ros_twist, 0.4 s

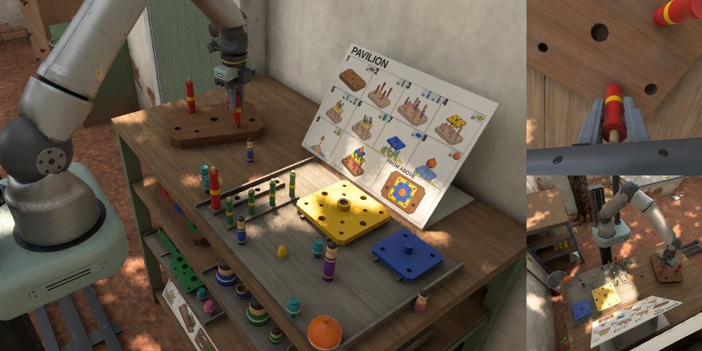R 567 226 959, 0 -1 -100, 96 28 0, 21. Base. Camera -2 -743 1533, 46 67 -59, 83 -56 0

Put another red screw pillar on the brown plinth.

twist: {linear: {x: 0.000, y: -0.001, z: -0.001}, angular: {x: 0.00, y: 0.00, z: -1.74}}
gripper: {position: 0.000}
cmd_vel: {linear: {x: 0.000, y: 0.000}, angular: {z: 0.000}}
